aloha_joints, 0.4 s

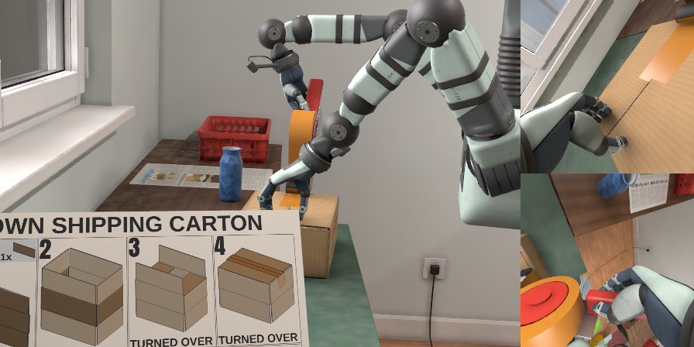R joints 140 -2 3 60 -16 -108 84, 483 -151 1026, -61 46 -64, 6 -79 -62, 16, tips 11 24 104, 17 52 105, 3 53 106, -11 55 103. L joints 156 22 25 131 32 8 -3, 462 182 876, 1 0 -100, -100 2 -1, 45, tips 13 -11 104, 17 -68 105, 4 -70 105, -11 -71 102. Torso joints 587. Base. Camera 207 1609 1274, 21 -95 -22, -97 -22 4
[2.723, 0.383, 0.437, 2.288, 0.557, 0.140, -0.046, 0.56, 0.013, -0.011, 0.104, 0.017, -0.068, 0.105, 0.004, -0.070, 0.105, -0.011, -0.071, 0.102, 2.445, -0.027, 0.049, 1.049, -0.278, -1.882, 1.458, 0.19, 0.011, 0.024, 0.104, 0.017, 0.052, 0.105, 0.003, 0.053, 0.106, -0.011, 0.055, 0.103, 0.587, 0.000, 0.000, 0.000]

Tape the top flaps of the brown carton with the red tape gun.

[2.717, 0.382, 0.435, 2.287, 0.556, 0.141, -0.048, 0.60, 0.013, -0.009, 0.104, 0.017, -0.070, 0.105, 0.004, -0.070, 0.105, -0.011, -0.070, 0.102, 2.414, 0.191, 0.114, 1.140, -0.344, -1.755, 1.375, 0.01, 0.023, 0.064, 0.081, 0.017, 0.027, 0.093, 0.004, 0.039, 0.099, -0.010, 0.045, 0.099, 0.586, 0.000, 0.000, 0.000]
